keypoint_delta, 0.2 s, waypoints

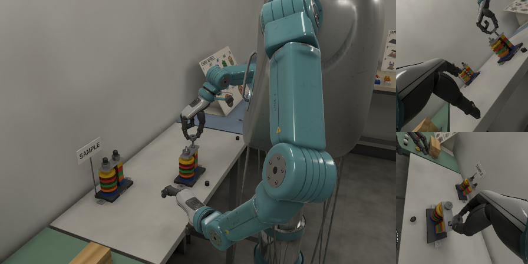R -21 553 1112, 0 100 0, -93 0 -38, 12, tips 15 27 124, 15 64 125, 7 45 63. L -57 628 782, -41 77 49, 49 64 -59, 96, tips 15 12 123, 21 -106 124, 4 -106 125. Base. Camera 710, 0 44 90, 100 0 0

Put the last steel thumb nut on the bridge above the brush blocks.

R500501500489500495511500504t500507498i501492498m500500500 B500500500
